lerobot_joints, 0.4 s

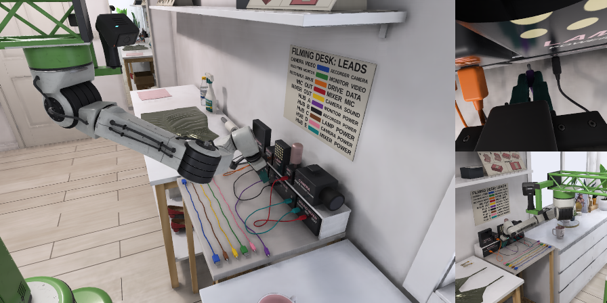R joints 43 72 -110 98 44 -63 71, 939 28 849, 42 0 -91, 0 -100 0, 11. Torso joints 460. Base. Camera 473 -799 1492, 30 82 -48, 94 -35 -1
{"j1.pos": 42.5, "j2.pos": 71.8, "j3.pos": -110.2, "j4.pos": 97.9, "j5.pos": 43.8, "j6.pos": -63.3, "j7.pos": 70.6, "grip.pos": 12, "t1.pos": 460.4, "forward.pos": 0.0, "left.pos": 0.0, "turn_left.pos": 0.0}

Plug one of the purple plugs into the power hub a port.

{"j1.pos": 42.3, "j2.pos": 71.8, "j3.pos": -110.0, "j4.pos": 97.0, "j5.pos": 44.1, "j6.pos": -63.0, "j7.pos": 70.1, "grip.pos": 0, "t1.pos": 460.4, "forward.pos": 0.1, "left.pos": 0.0, "turn_left.pos": 0.0}
